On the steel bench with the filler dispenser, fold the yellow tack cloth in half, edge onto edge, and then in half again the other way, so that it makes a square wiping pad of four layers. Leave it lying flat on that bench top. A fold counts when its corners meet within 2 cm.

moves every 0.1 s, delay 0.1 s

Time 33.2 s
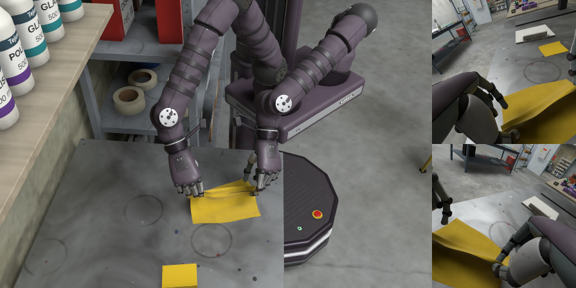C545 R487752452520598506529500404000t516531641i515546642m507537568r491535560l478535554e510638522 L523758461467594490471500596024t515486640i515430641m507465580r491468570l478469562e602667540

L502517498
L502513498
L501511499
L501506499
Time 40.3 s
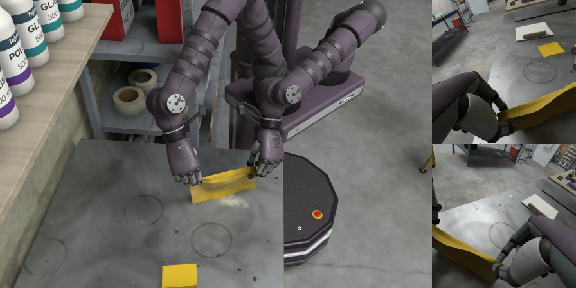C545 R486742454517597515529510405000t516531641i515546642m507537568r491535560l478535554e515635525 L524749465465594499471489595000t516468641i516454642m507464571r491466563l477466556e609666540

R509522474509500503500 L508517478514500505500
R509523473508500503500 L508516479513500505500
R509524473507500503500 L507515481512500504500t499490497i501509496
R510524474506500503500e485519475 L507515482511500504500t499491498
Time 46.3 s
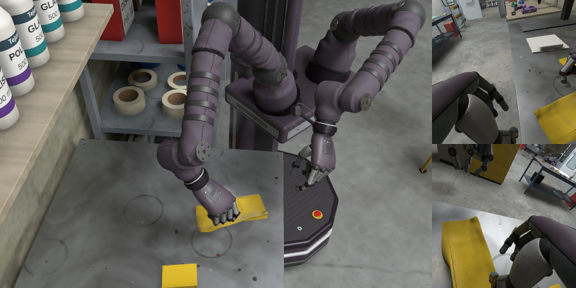C545 R502753434503599514586504450020t515517639i515567641m506535580r491532570l478532563e502649508 L555739452457590497479493598017t515482639i515434641m507465580r491468570l478468563e637665542

R508499511496476499500 L519483516498503502500e521488518
R508499511496476499500 L519483516497503502500
R508500511496476499500 L519484516497503502500
R508500511496476499500 L519484516497503502500
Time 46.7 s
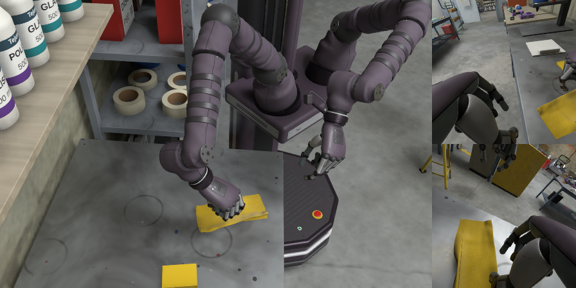C545 R504754437501600509597502474020t515517639i515567641m506535580r491532570l478532563e501650507 L561734457455589496482495598017t515482639i515434641m507465580r491468570l478468563e645661548

R508500511495477499500e496503499 L520484516498502502500
R508499511495477499500 L519484516498502502500
R507499512495477499500 L519484516498503502500
R507499510496479499500 L517485515498503502500
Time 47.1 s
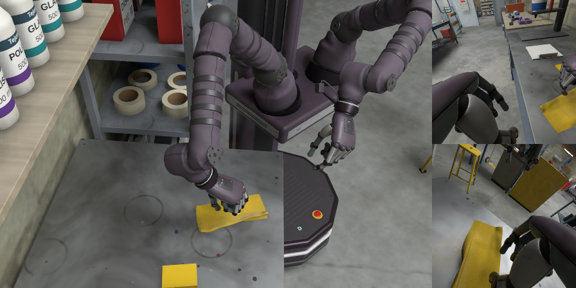C545 R507754439500600504600500501020t515517639i515567641m506535580r491532570l478532563e501650507 L567729462453588495485498599017t515482639i515434641m507465580r491468570l478468563e652658555

R506499509497482500500 L514488513498502502500
R504499506498488500500 L509491509
hold
hold
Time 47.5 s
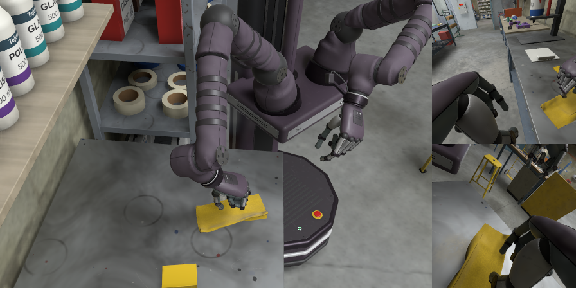C545 R509754442500600500598500522020t515517639i515567641m506535580r491532570l478532563e501650507 L572725466451587494487500599017t515482639i515434641m507465580r491468570l478468563e658656560

hold
hold
hold
R501505502
R501512503500501500500
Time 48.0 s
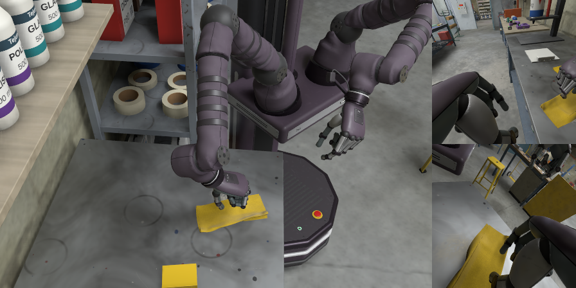C545 R509754442500600500597500524020t515517639i515567641m506535580r491532570l478532563e501650507 L572724466450587494488500599017t515482639i515434641m507465580r491468570l478468563e658656561

R501519503
R501521502500501500500
R501520502
R501517502
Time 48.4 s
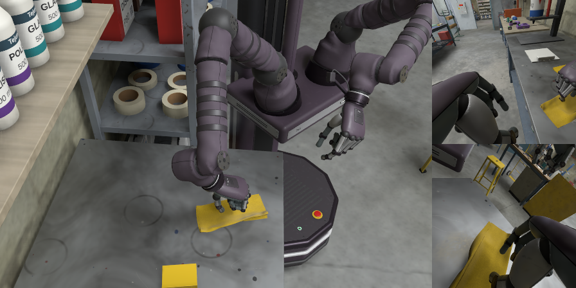C545 R509759442500600500597500523020t515517639i515567641m506535580r491532570l478532563e500652505 L572724466450587494488500599017t515482639i515434641m507465580r491468570l478468563e658656561

R500513502
R500511501
hold
hold
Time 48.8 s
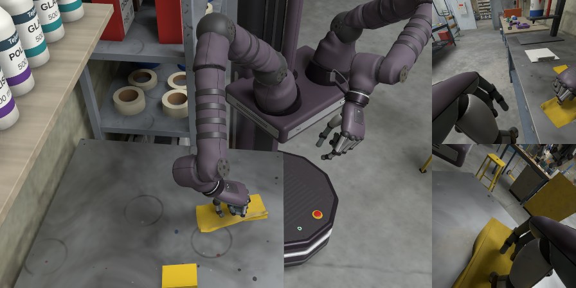C545 R509764442500600500597500523020t515517639i515567641m506535580r491532570l478532563e498654504 L572724466450587494488500599017t515482639i515434641m507465580r491468570l478468563e658656561

hold
hold
Rt500505500i500495500
hold
Ri500495500
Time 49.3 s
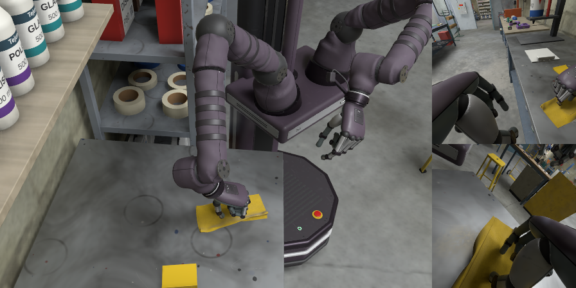C545 R509765442500600500597500523018t515517639i515566641m506535580r491532570l478532563e498655503 L572724466450587494488500599017t515482639i515434641m507465580r491468570l478468563e658656561

R500500502t500504500i500495500
Ri500495500
Rt500504500i500495500
Rt500504500i500495500
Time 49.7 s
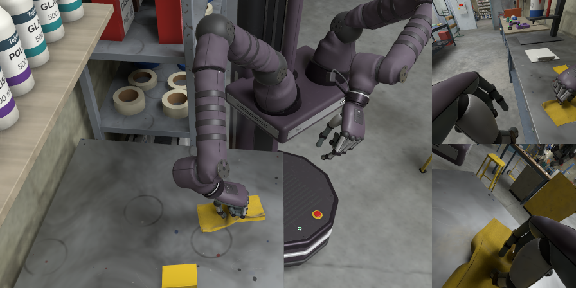C545 R509765442500600500597500523010t515523639i515560641m506535579r491532570l478532563e498655503 L572724466450587494488500599017t515482639i515434641m507465580r491468570l478468563e658656560

Rt500504500i500495500
Rt500504500i500495500
Rt500504500i500495500
Rt500504500i500495500
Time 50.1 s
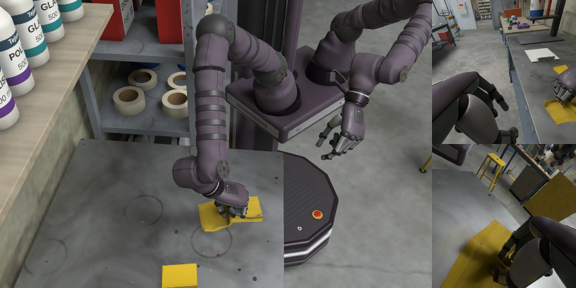C545 R509765442500600500597500523002t515527640i515554641m506535579r491532570l478532563e498655504 L572724466450587494488500599017t515482639i515434641m507465580r491468570l478468563e658656560

Rt500504500i500495500
Rt500504500i500495500
Rt500505500i500496500
Ri500495500
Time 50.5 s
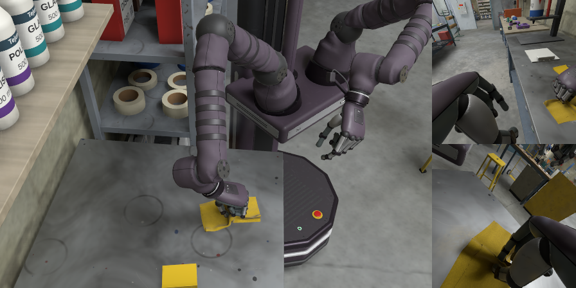C545 R509765442500600500597500523000t516531640i516548641m506535579r491532570l478532563e498655504 L572724466450587494488500599017t515482639i515434641m507465580r491468570l478468563e658656560

Rt499506500i500494500
Rt500505498i500496498
R500501501t500511497i501491496m500500497r500500497l500500497
Rt501513497i502490496m500500496r500500496
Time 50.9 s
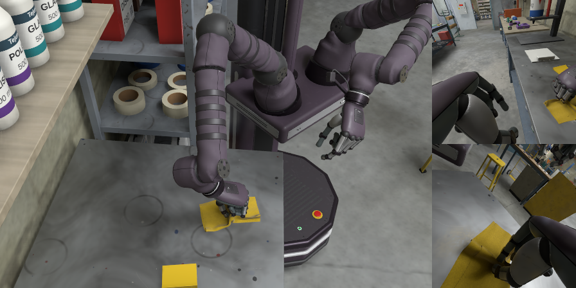C545 R509765443500600500597500523000t515530641i515546642m506535580r491532570l478532563e498655504 L572724466450587494488500599017t515482639i515434641m507465580r491468570l478468563e658656560

Rl500500497
Rm500500496r500501496l500501497
Rm500500496l500501497
Rm500500496r500501497l500501497
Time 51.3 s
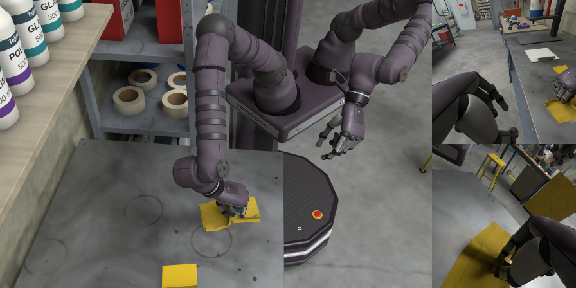C545 R509765442500600500597500523000t515531641i515546642m506536575r491532565l478532559e498655504 L572724466450587494488500599017t515482639i515434641m507465580r491468570l478468563e658656560

Rm500500496r500501497l500501497
Rm500500496r500501497l500501497
R500496501m500500496
R499489501m500501497r500501498l500501499
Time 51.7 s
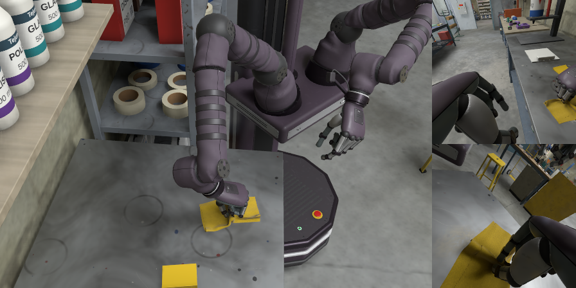C545 R509765442500600500597500523000t515531641i515546642m507536570r491534561l478534555e498655504 L572724466450587494488500599017t515482639i515434641m507465580r491468570l478468563e658656560

R498480501
R496471501
R494466500499500501500
R491464499499500503500
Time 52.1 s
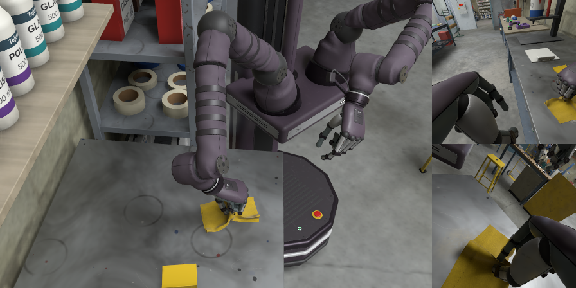C545 R509760442500600500597500523000t515531641i515546642m507537568r491535559l478535554e500653505 L572724466450587494488500599017t515482639i515434641m507465580r491468570l478468563e658656561

R487464498498500506500
R484465498498500509500
R483469497498500511500
R484474498498500512500
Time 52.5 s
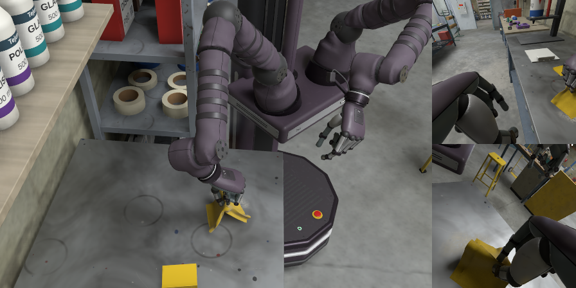C545 R504749441495600498597506522000t515531641i515546642m507537568r491535559l478535554e503648509 L572724466450587494488500599017t515482639i515434641m507465580r491468570l478468563e658656561

R489482498498500509500
hold
R497495501499500503500
hold
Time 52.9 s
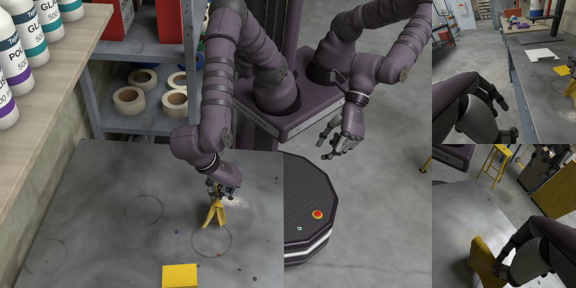C545 R500742440484599496596516522000t515531641i515546642m507537568r491535559l478535554e507644512 L572724466450587494488500599017t515482639i515434641m507465580r491468570l478468563e658656560

hold
hold
hold
hold
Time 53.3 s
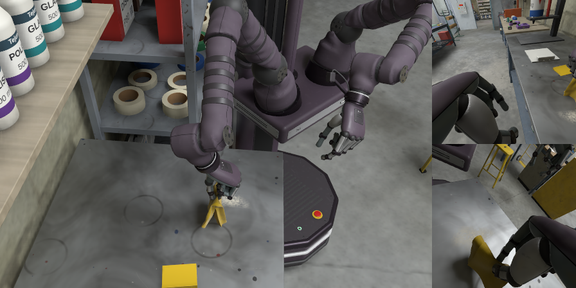C545 R499742440483598496596518522000t515531641i515546642m507537568r491535559l478535554e507644512 L572724466450587494488500599017t515482639i515434641m507465580r491468570l478468563e658656560

hold
hold
hold
hold
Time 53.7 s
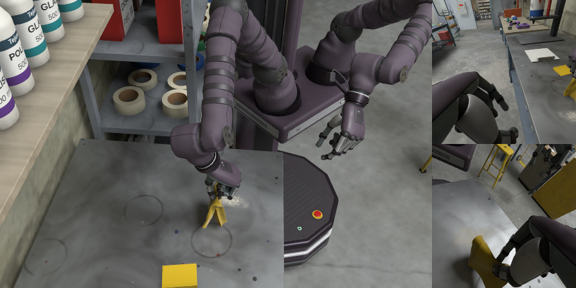C545 R499742440483598496596518522000t515531641i515546642m507537568r491535559l478535554e507644512 L572724466450587494488500599017t515482639i515434641m507465580r491468570l478468563e658656561

hold
hold
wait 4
R497496500499500504500
R493494500498500509500
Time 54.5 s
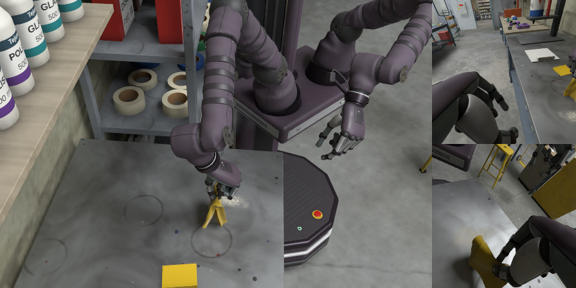C545 R499742440483598496596518522000t515531641i515546642m507537568r491535559l478535554e507644512 L572724466450587494488500599017t515482639i515434641m507465580r491468570l478468563e658656561

R489491499496500515500
R487490498495500519500
R487490498495500519500
R488491498496500516500
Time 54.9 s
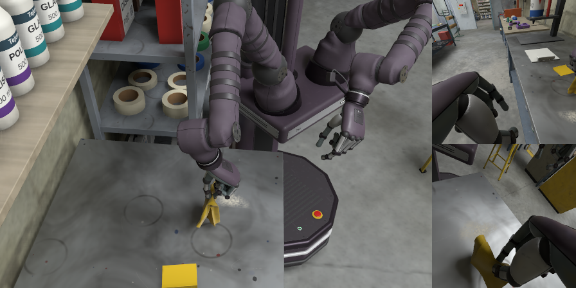C545 R496740439470595493593531522000t515531641i515546642m507537568r491535559l478535554e510642514 L572724466450587494488500599017t515482639i515434641m507465580r491468570l478468563e658656561

R492493499497500511500
hold
hold
hold
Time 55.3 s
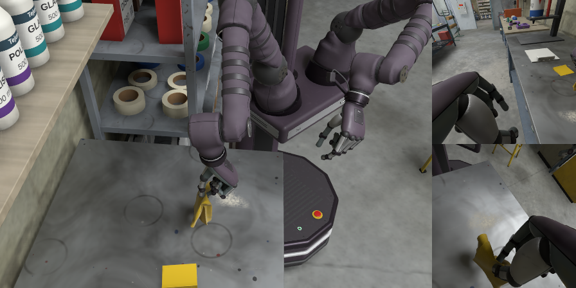C545 R492738438457590490587544520000t515531641i515546642m507537568r491535559l478535554e513639516 L572724466450587494488500599017t515482639i515434641m507465580r491468570l478468563e658656560

hold
hold
hold
hold
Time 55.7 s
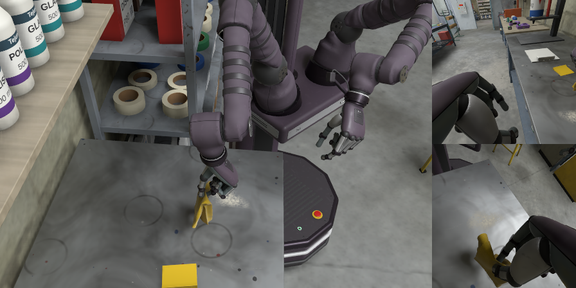C545 R492738438456589490587545520000t515531641i515546642m507537568r491535559l478535554e513639516 L572724466450587494488500599017t515482639i515434641m507465580r491468570l478468563e658656560

hold
hold
hold
hold
